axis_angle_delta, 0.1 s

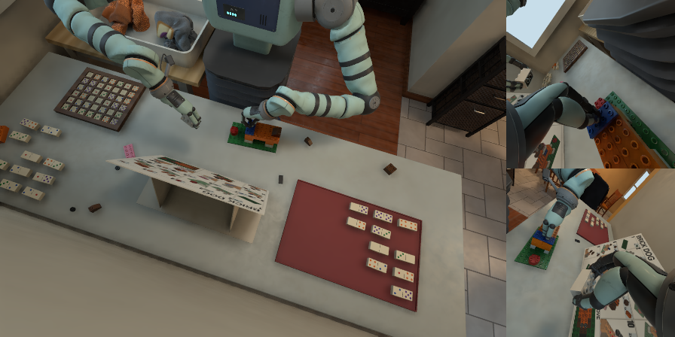R 401 -81 937, -8 3 -100, 36 93 0, 42, tips 13 11 104, 18 66 105, 4 66 106. L 288 87 828, 0 0 -100, -10 100 0, 0, tips 11 -35 104, 17 -39 104, 3 -40 104. Base. Camera 777 199 1597, -39 -6 -92, -30 95 6

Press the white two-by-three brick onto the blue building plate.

right position: 0.0 0.0 0.0; rotation: -0.90 0.43 0.01 0.1; gripper: 2.8; thumb: 0.1 1.8 -0.3; index: 0.0 -1.1 -0.2; middle: 0.0 -0.7 -0.2
left position: 0.0 -0.1 -0.2; rotation: 0.93 -0.36 -0.11 0.1; thumb: 0.3 -1.1 -0.4; index: 0.0 0.6 -0.2; middle: 0.0 0.2 -0.1
